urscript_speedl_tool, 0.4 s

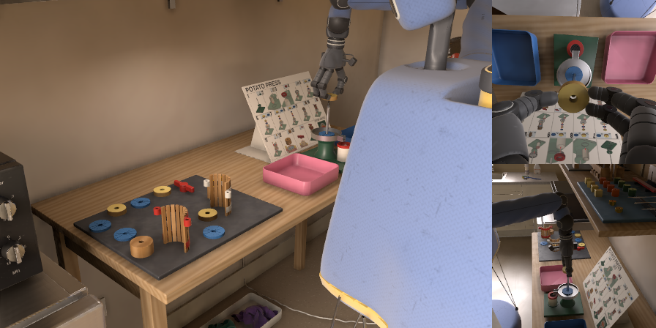R 298 406 1655, -5 100 5, -70 0 -71, 45, tips 0 -37 161, 15 31 158, -15 30 158. Base. Camera 645, 0 37 93, 100 0 0

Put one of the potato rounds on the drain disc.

speedl(in_tool([0.001, 0.002, 0.026, 0.00, 0.00, 0.00]), a=5)
rq_move(204)
set_thumb([0.000, 0.000, 0.000])
set_index([0.000, 0.000, 0.000])
set_middle([0.000, 0.000, 0.000])
set_base([0.000, 0.000, 0.000])
